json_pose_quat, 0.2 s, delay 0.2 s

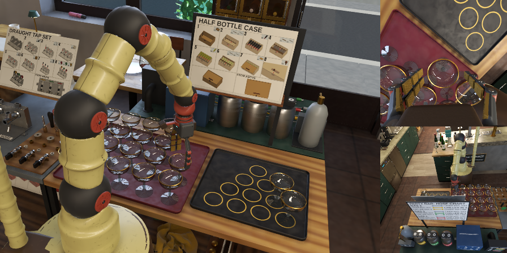R 488 -155 135, 0 0 -100, -82 -57 0, 110. Camera -522 -349 944, 83 14 -54, 21 -98 7
{"arm": {"position": [0.488, -0.155, 0.135], "rotation": [0.000, 0.885, -0.465, -0.001], "gripper": 0.110}}

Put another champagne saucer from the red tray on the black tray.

{"arm": {"position": [0.489, -0.157, 0.119], "gripper": 0.088}}
